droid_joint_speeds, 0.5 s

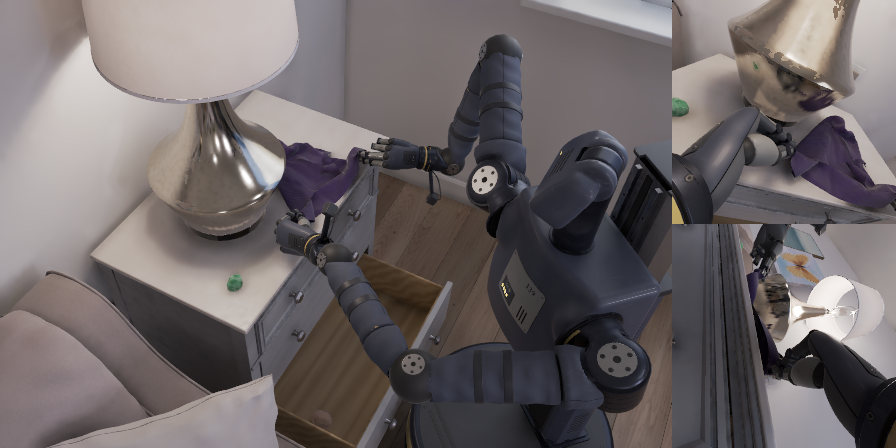R joints 44 122 -123 123 -92 -86 120, 243 -579 773, 71 -67 -22, 64 48 60, 0, tips 14 43 125, 25 48 125, 7 51 126, -10 43 56, -22 42 51. L joints 78 -18 -91 64 51 -22 102, 460 -405 795, -33 -82 -47, -92 38 -1, 0, tips 17 -43 125, 25 -51 126, 6 -46 125, -10 -43 56, -22 -42 51. Torso joints 456. Camera 692 661 2007, -19 -63 -75, -96 28 1

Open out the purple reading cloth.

[-0.08, 0.21, 0.40, 0.12, 0.43, 0.47, 0.54, 1.00, 0.000, 0.000, 0.000, 0.000, 0.000, 0.000, 0.000, 0.000, 0.000, 0.000, 0.000, 0.000, 0.000, 0.000, 0.000, -0.02, 0.03, 0.06, 0.06, -0.05, -0.01, 0.04, 1.00, 0.000, 0.000, 0.000, 0.000, 0.000, 0.000, 0.000, 0.000, 0.000, 0.000, 0.000, 0.000, 0.000, 0.000, 0.000, 0.000]
